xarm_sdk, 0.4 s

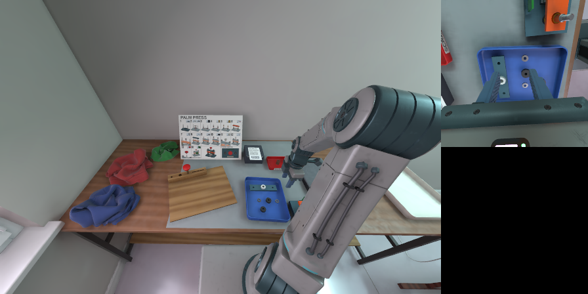R 431 -171 953, 0 0 -100, -100 1 0, 48. Base. Head 0 42. Camera 7 150 1554, 74 0 -67, 0 -100 0
arm.set_servo_cartesian([430.7, -170.7, 953.0, 179.9, 0.0, -90.7])
arm.set_gripper_position(369)
base.move(0.0, 0.0, 0.0)
head.move(0.1, 42.0)

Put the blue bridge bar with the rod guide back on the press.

arm.set_servo_cartesian([470.3, -104.5, 942.1, 180.0, 0.2, -90.7])
